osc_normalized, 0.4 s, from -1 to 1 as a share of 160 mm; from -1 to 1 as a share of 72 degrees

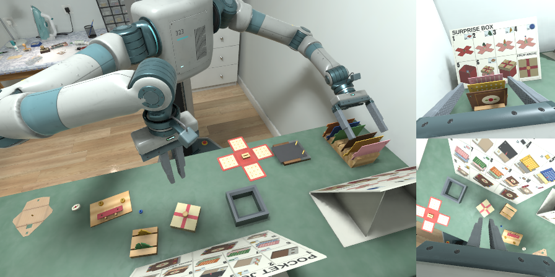R 513 -407 260, 1 -2 -100, -21 -98 2, 18. L 798 254 131, 79 -46 -41, -50 -87 0, 128. Base. Camera 804 -549 707, -52 46 -72, 70 71 -4

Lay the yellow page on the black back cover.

[0.000, 0.000, 0.000, 0.000, 0.000, 0.000, 0.72, 0.051, -0.031, -0.039, 0.000, 0.000, 0.000, -1.00, 0.000, 0.000, 0.000]
